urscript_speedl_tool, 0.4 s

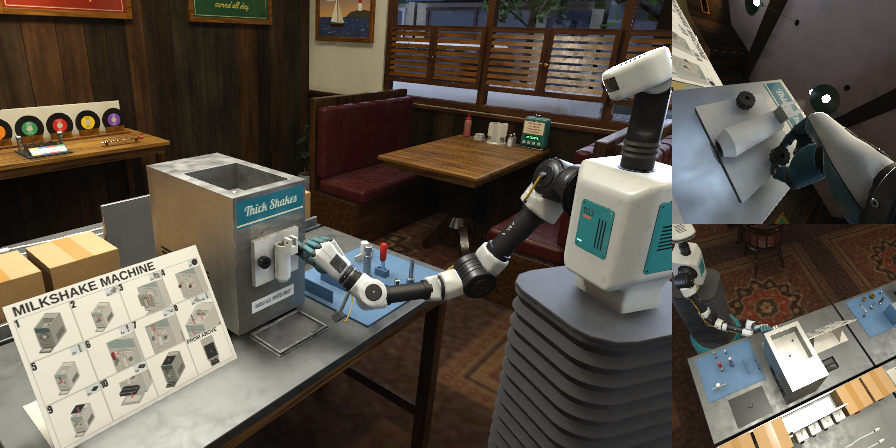R -80 543 1190, -75 0 67, -33 -87 -37, 15, tips 16 26 125, 16 66 126, 7 45 70, -10 42 62, -22 41 56. Base. Camera 759, 1 36 93, 100 -3 0

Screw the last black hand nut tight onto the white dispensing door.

speedl(in_tool([0.000, 0.000, 0.000, 0.00, 0.00, 0.00]), a=5)
rq_move(204)
set_thumb([-0.029, -0.030, 0.007])
set_index([0.015, 0.030, 0.008])
set_middle([0.000, 0.000, 0.000])
set_ring([0.000, 0.000, 0.000])
set_little([0.000, 0.000, 0.000])
set_base([0.000, 0.000, 0.000])
